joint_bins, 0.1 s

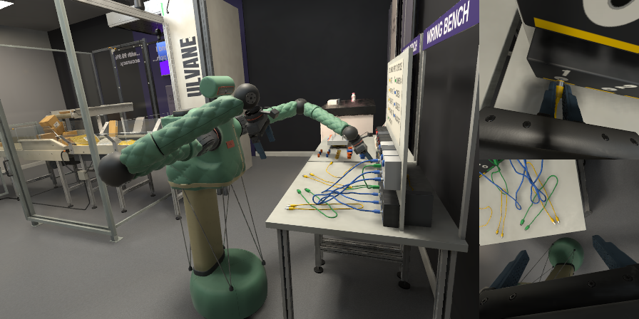R joints 131 91 -104 126 -65 91 -138, 521 -452 1163, 17 34 -92, 1 -94 -34, 110. L joints 106 55 -120 103 62 -50 62, 890 358 894, 58 1 -81, 1 -100 0, 12. Torso joints 602. Base. Camera 859 -1398 1374, -42 87 -24, 91 41 -10

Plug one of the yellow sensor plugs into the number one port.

128 128 128 128 128 128 128 254 128 127 128 127 127 129 129 0 128 128 128 128
